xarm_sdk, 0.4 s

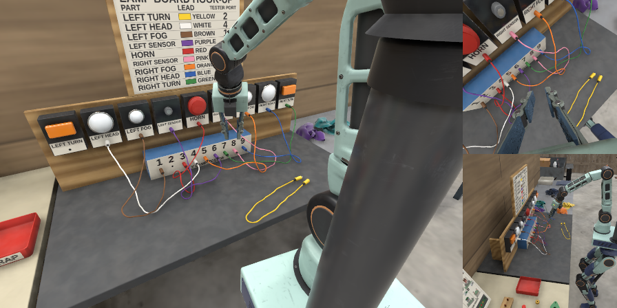R 499 39 220, 37 -17 -91, -36 -93 2, 28. Base. Camera -158 268 558, 81 -28 -52, -33 -94 -1
arm.set_servo_cartesian([498.5, 38.6, 220.1, 178.7, -24.1, -20.8])
arm.set_gripper_position(170)
base.move(0.0, 0.0, 0.0)

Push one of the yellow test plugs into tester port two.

arm.set_servo_cartesian([451.2, -63.1, 157.4, 179.3, -25.4, -45.2])
base.move(-0.1, 0.0, 0.0)
